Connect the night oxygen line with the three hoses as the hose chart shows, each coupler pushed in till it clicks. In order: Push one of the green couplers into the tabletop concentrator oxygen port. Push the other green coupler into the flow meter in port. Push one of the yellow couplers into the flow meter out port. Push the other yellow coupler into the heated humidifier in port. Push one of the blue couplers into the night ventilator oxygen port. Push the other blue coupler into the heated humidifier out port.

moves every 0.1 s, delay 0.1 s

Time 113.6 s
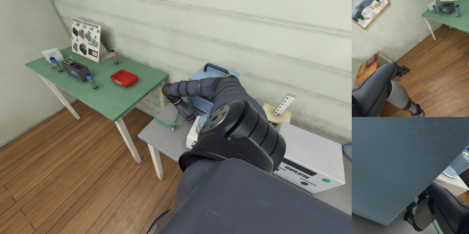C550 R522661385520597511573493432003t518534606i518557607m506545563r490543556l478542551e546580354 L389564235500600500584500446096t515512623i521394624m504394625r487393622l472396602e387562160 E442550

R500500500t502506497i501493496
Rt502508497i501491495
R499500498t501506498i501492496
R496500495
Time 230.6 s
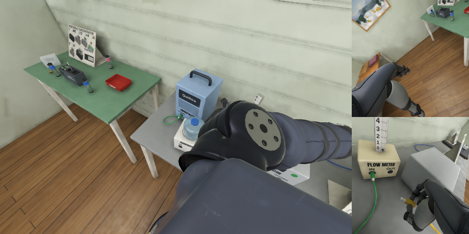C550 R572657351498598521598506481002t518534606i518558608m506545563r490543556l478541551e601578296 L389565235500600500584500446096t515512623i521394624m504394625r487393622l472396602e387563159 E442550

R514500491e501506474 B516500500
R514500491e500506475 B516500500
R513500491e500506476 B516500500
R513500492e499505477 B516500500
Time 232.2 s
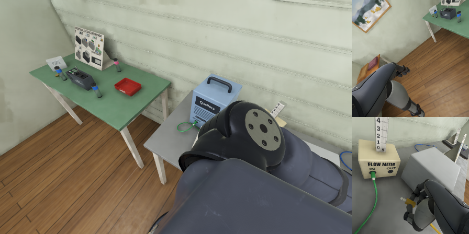C550 R594657337498598521598506482002t519534606i518558608m506545563r490543556l478541551e597585260 L389565235500600500584500446096t515512623i521394624m504394625r487393622l472396602e387563159 E442550

R510500494e496501488 B512500500
R510500494 B512500500
R509500494e495502489 B511500500
R509500494 B510500500
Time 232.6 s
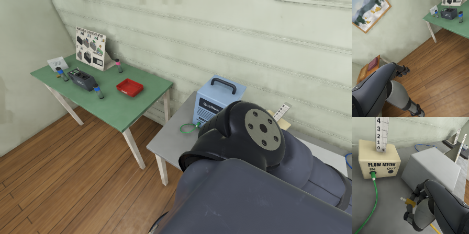C550 R598657334498598521598506482002t519534606i518558608m506545563r490543556l478541551e595584255 L389565235500600500584500446096t515512623i521394624m504394625r487393622l472396602e387563159 E442550

R508500494t500508496i502492496e496501490 B510500500
R509499495 B510500500
R508500495e496501491 B510500500
R508500495 B509500500
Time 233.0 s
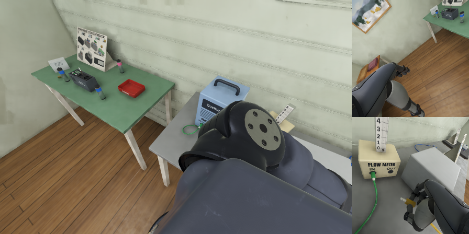C550 R601656332498598521598506482002t518534606i519558608m506545563r490543556l478541551e593584251 L389565235500600500584500446096t515512623i521394624m504394625r487393622l472396602e387563159 E442550

R507500495e496501493 B509500500
R507500496 B508500500
R506500496 B508500500
R507500496e496501494 B508500500
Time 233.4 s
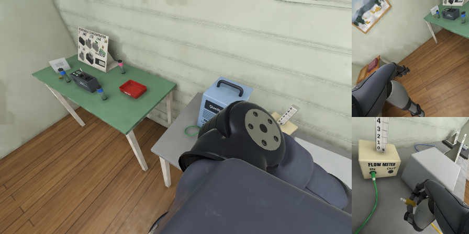C550 R605657330498598521598506481002t518534606i519558608m506545563r490543556l478541551e592585248 L389565235500600500584500446096t515512623i521394624m504394625r487393622l472396602e387563159 E442550

R506500496 B507500500
R505500497 B506500500
R506500496 B506500500
R505500497e497501495 B506500500
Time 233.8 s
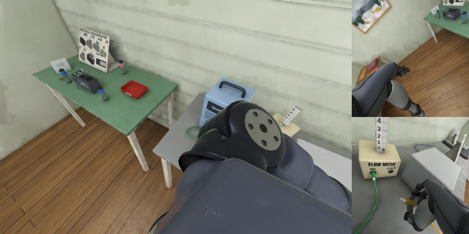C550 R607657328498598521598506482002t518534606i519558608m506545563r490543556l478541551e591585245 L389566235500600500584500446096t515512623i521394624m504394625r487393622l472396602e387563159 E442550

R504500497 B505500500
R503500498 B504500500
R504499498 B504500500
R504500498 B504500500
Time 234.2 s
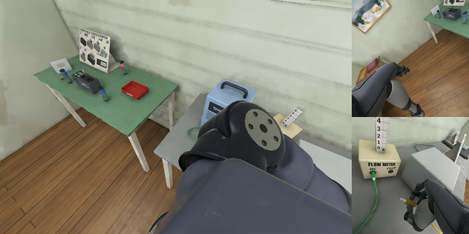C550 R609657327498598521598506482002t518534606i519558608m506545563r490543556l478541551e590585244 L389566235500600500584500446096t515512623i521394624m504394625r487393622l472396602e387563159 E442550

R503500498e498502497 B503500500
R502500499 B503500500
R501500499
R501500499 B502500500
